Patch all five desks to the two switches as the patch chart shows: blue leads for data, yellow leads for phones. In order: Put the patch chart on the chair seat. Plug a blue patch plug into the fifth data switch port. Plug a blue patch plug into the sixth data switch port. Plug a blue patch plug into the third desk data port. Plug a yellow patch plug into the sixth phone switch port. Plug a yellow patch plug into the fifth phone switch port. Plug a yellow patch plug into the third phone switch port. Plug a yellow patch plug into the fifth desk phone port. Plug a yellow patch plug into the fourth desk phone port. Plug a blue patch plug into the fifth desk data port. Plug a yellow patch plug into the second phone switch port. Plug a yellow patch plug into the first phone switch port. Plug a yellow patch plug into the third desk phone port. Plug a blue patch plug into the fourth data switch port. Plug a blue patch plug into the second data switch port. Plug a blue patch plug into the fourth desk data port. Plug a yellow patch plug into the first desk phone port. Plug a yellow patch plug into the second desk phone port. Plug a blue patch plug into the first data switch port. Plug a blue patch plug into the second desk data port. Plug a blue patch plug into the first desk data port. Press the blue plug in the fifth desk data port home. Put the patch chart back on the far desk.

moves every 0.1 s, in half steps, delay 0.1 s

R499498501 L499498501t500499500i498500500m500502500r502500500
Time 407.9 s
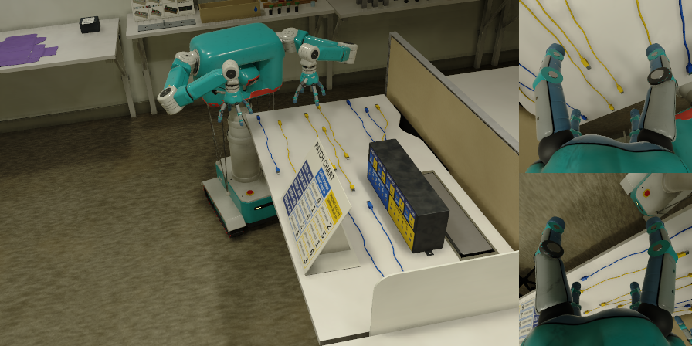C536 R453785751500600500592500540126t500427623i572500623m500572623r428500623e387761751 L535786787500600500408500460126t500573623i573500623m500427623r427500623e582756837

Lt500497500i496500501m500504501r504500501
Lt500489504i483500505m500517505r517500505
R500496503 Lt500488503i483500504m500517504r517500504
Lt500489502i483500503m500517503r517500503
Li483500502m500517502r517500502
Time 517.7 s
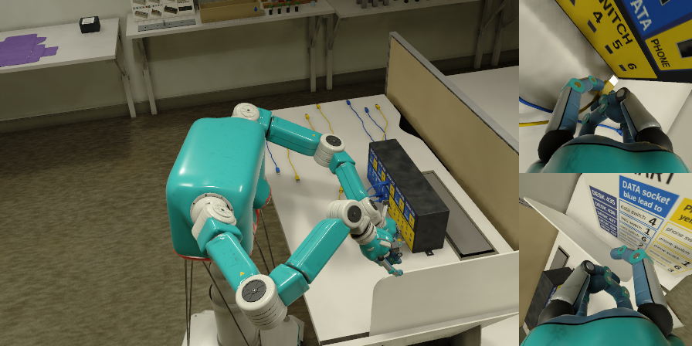C536 R569752488564577492424564509000t500516597i519500623m500485574r482500623e484731445 L594819582558579518576439524000t500483597i511500620m500516572r488500621e541762640

L508498503498500502500
L519498506497502504500
L521496503499502504500
L516494502
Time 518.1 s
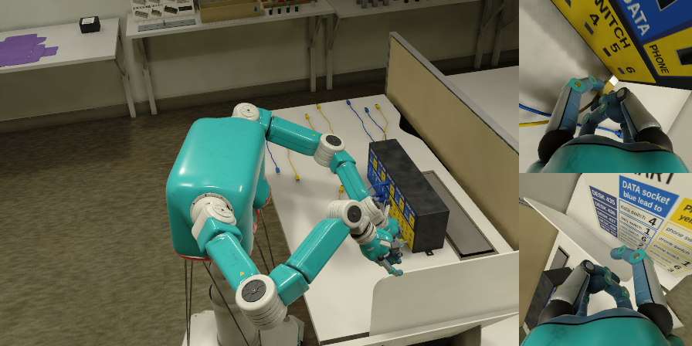C536 R569752488564577492424564509000t500516598i519500623m500484574r482500623e484731445 L596819582557581516577441524000t500484597i511500620m500516572r488500621e542762641

L510494501
L508496501
L508496501
L506496501
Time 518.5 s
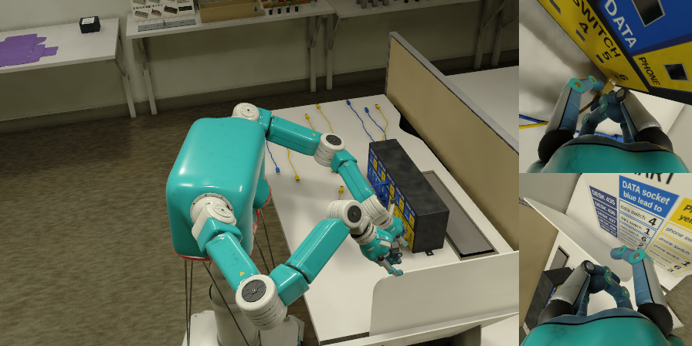C536 R569752488564577492424564509000t500516597i519500623m500485574r482500623e484731445 L599819583556581516578442524000t500483597i511500620m500516572r488500621e542761640

hold
hold
L504496501
L508496501
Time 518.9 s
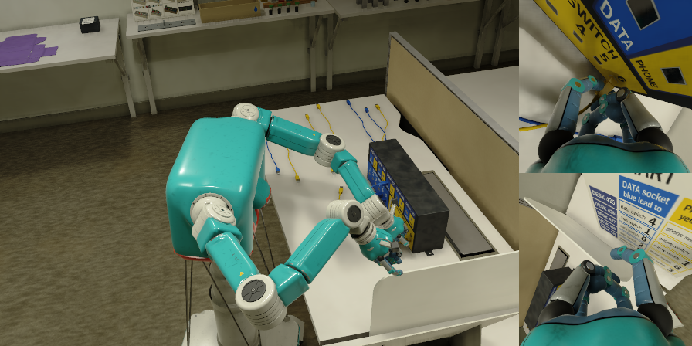C536 R569752488564577492424564509000t500516597i519500623m500485574r482500623e484731445 L599819583556581516578442523000t500483597i512500620m500516571r489500620e542761639

L510496503
L510496503
L512496502
L514498502
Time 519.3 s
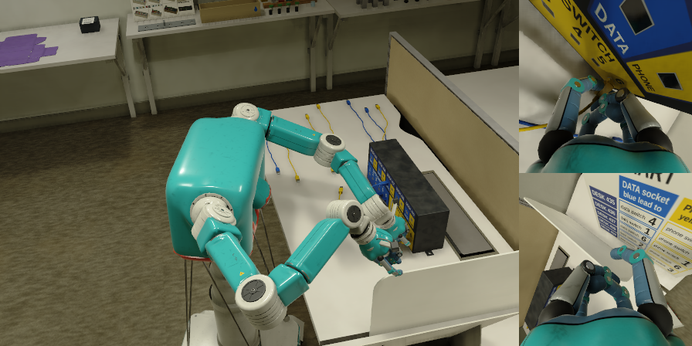C536 R569752488564577492424564509000t500516597i519500623m500485574r482500623e484731445 L601819583556581516578442524000t500484597i512500620m500516572r489500620e541761639

L517498504
L517498506
L517498506
hold
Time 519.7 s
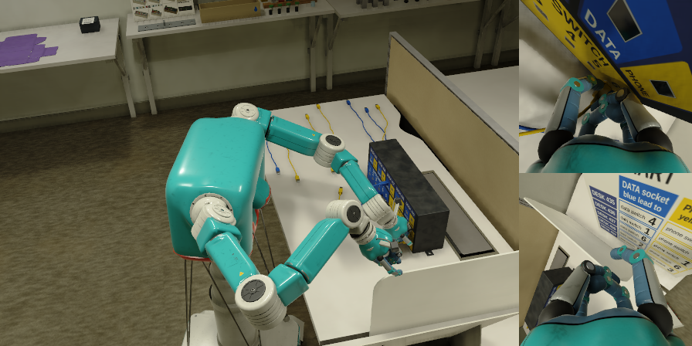C536 R569752488564577492424564509000t500516597i519500623m500485574r482500623e484731445 L603819583556581516578442523000t500483597i512500620m500516571r490500619e541761638

L502496504t500490481m500501506
L496496502t500489480
L496496502
Lt500492486m500501505
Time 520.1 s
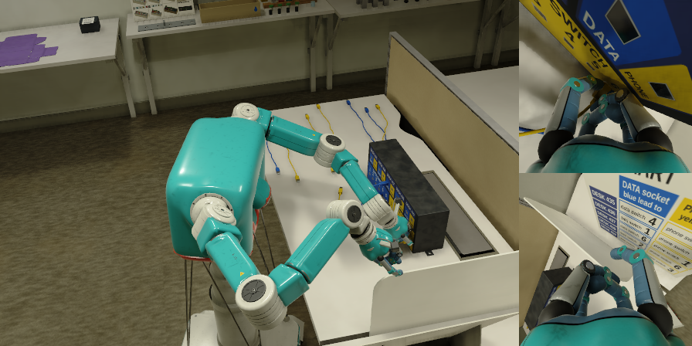C536 R569752488564577492424564509000t500516598i519500623m500484574r482500623e484731445 L603819583556581516578441523000t500483596i513500621m500515571r490500619e541761638

Lt500494488
hold
hold
hold
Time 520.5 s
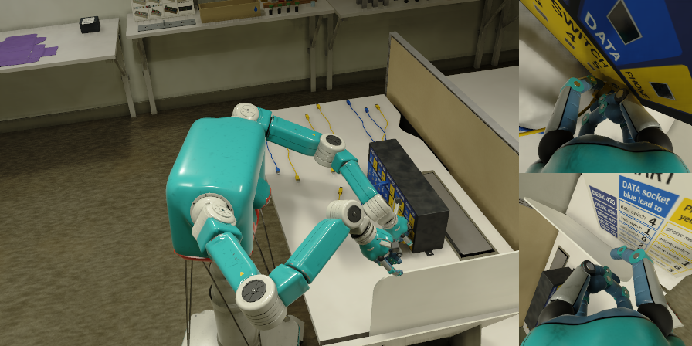C536 R569752488564577492424564509000t500516597i519500623m500485574r482500623e484731445 L603819583556581516578442524000t500483597i513500621m500515571r490500619e541761638

Lt500494488i507500499r493500499
hold
Li507500499r493500499
Li506500501r492500500
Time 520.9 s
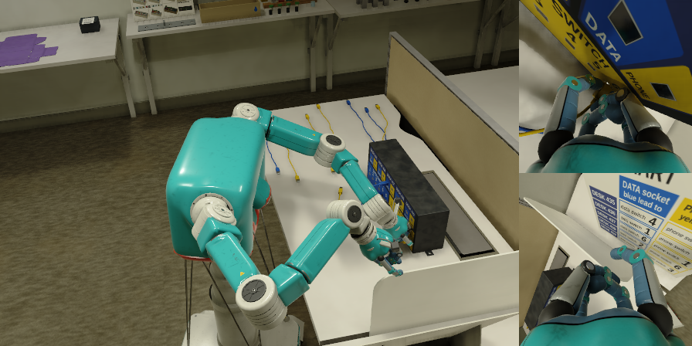C536 R569752488564577492424564509000t500516597i519500623m500485574r482500623e484731445 L603819583556581516578442524000t500483597i516500620m500515571r486500618e541761638

Li502500503r496500503
Li499500502r501500502
Li498500502r504500502
Li498500501r502500502
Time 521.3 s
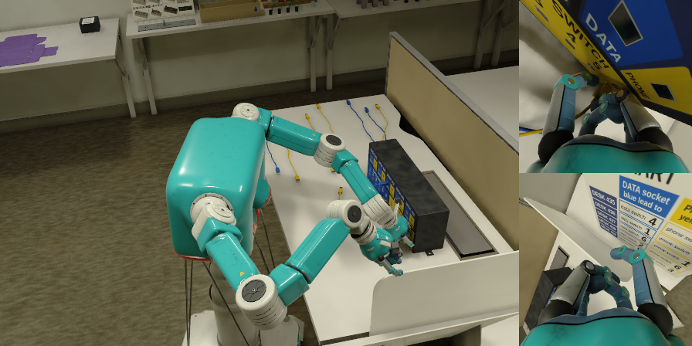C536 R569752488564577492424564509000t500516597i519500623m500485574r482500623e484731445 L603819583556581516578442524000t500483596i520500622m500515571r480500620e541761638

Lr500500502
hold
Lr499500501
Lr499500502
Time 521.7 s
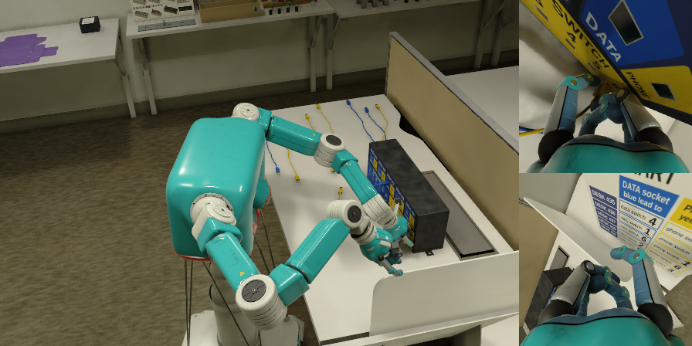C536 R569752488564577492424564509000t500516597i519500623m500485574r482500623e484731445 L602819583556581516578442524000t500483597i519500623m500516571r482500622e541761638

L494494501
L475480497r500500502
L455464494
L435442498500504500500r501500499
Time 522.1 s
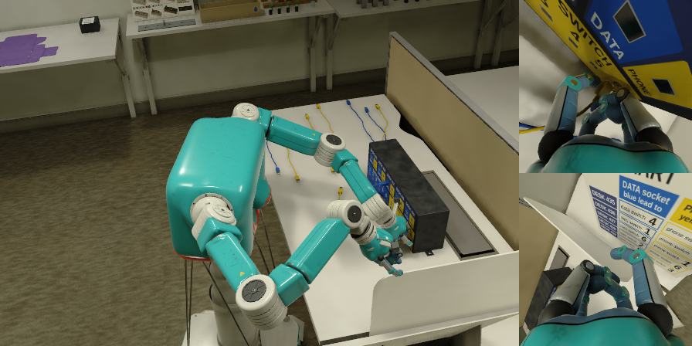C536 R569752488564577492424564509000t500516598i519500623m500484573r482500623e484731445 L600818583556581516578442524000t500483596i519500623m500516571r481500624e542761640

L425428515500510500500
L436430556500522500500
L454440596502532500500
L466450617502536500500
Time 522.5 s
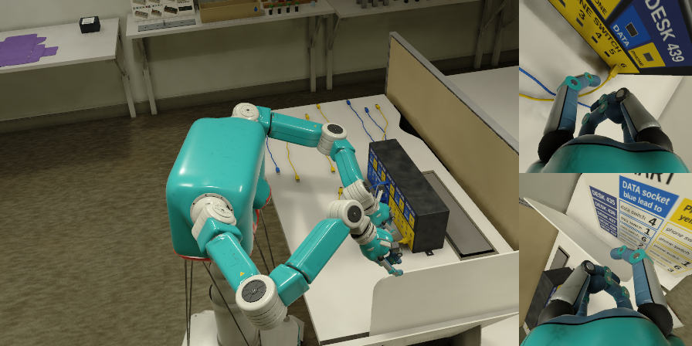C536 R569752488564577492424564509000t500516597i519500623m500485574r482500623e484731445 L587804587558581511579441517000t500483596i519500623m500516571r482500623e545756653

L469456621500540500500
L467468623500544498500
L465478625500548498500
L465488623502552500500e404446655
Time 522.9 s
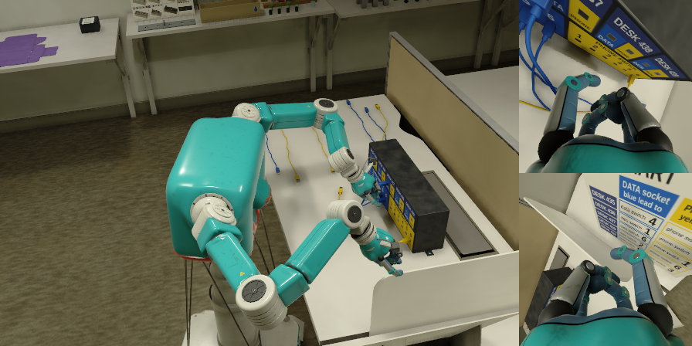C536 R569752488564577492424564509000t500516597i519500623m500485574r482500623e484731445 L580796613560580493580440493000t500483597i519500623m500516571r482500623e539749688

L466494619500552498500e388432637
L466502619500552498500
L470504615500552500500
L476502596498546500500
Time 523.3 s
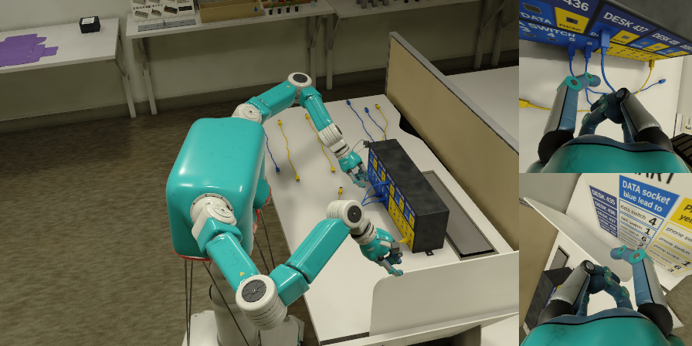C536 R569752488564577492424564509000t500516597i519500623m500485574r482500623e484732445 L572795638554579471570439463000t500483596i519500623m500516571r482500623e516736718

L483500575498536498500e433446528
L486500566500532498500
L486500562500530498500
L484502563498528498500
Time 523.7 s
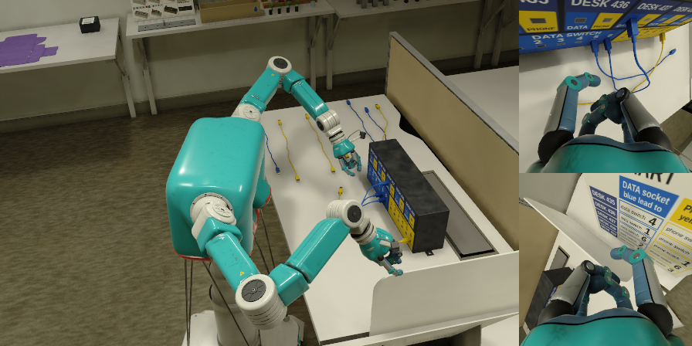C536 R569752488564577492424564509000t500516597i519500623m500485574r482500623e484731445 L568796656543579456556439445000t500483597i519500623m500516571r482500623e499724727

L483502561498528498500
L485502558500528498500
L482504567500532500500e471504510
L480508583500536500500e473508509
